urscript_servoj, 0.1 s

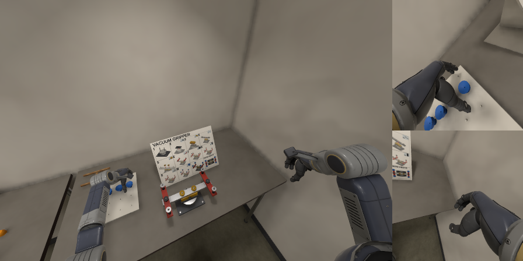R joints 82 51 -54 123 43 -105 27, 393 -391 366, 0 0 -100, 92 -39 0, 44, tips 15 18 124, 24 76 125, 6 76 125, -10 40 66, -22 39 59. L joints 37 30 -21 57 22 -49 -18, 586 382 64, 0 0 -100, -100 -8 0, 96, tips 16 11 123, 24 -105 124, 5 -104 125, -10 -41 66, -22 -39 60. Torso joints 777. Base. Camera 120 -6 801, 79 -5 -61, -7 -100 0
servoj([1.4348, 0.8921, -0.9351, 2.1466, 0.7429, -1.8388, 0.4753]) # right
rq_move(139) # right
set_thumb([0.015, 0.018, 0.124]) # right
set_index([0.024, 0.076, 0.125]) # right
set_middle([0.006, 0.076, 0.125]) # right
set_ring([-0.010, 0.040, 0.066]) # right
set_little([-0.022, 0.039, 0.059]) # right
servoj([0.6373, 0.5243, -0.3745, 0.9915, 0.3770, -0.8625, -0.3177]) # left
rq_move(0) # left
set_thumb([0.016, 0.011, 0.123]) # left
set_index([0.024, -0.105, 0.124]) # left
set_middle([0.005, -0.104, 0.125]) # left
set_ring([-0.010, -0.041, 0.066]) # left
set_little([-0.022, -0.039, 0.060]) # left
set_torso([0.777])
set_base([0.000, 0.000, 0.0000])

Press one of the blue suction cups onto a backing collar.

rq_move(138) # right
set_middle([0.006, 0.077, 0.125]) # right
set_little([-0.021, 0.039, 0.059]) # right
set_thumb([0.015, 0.012, 0.123]) # left
set_index([0.023, -0.105, 0.124]) # left
set_middle([0.006, -0.106, 0.125]) # left
set_ring([-0.010, -0.041, 0.065]) # left
